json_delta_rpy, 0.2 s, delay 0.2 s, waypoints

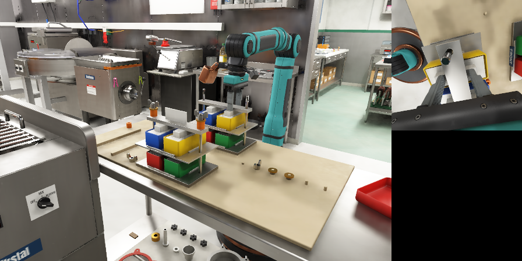R 507 -122 178, 0 -2 -100, 95 -30 1, 52. Base. Camera 1561 106 465, -88 -32 -34, -35 94 1

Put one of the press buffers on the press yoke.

{"arm": {"position": {"x": 21.8, "y": -37.5, "z": 45.7}, "rotation": {"roll": -0.4, "pitch": -0.1, "yaw": 0.1}}, "base": {"forward": 0.9, "left": -0.3, "turn_left": 0.0}}
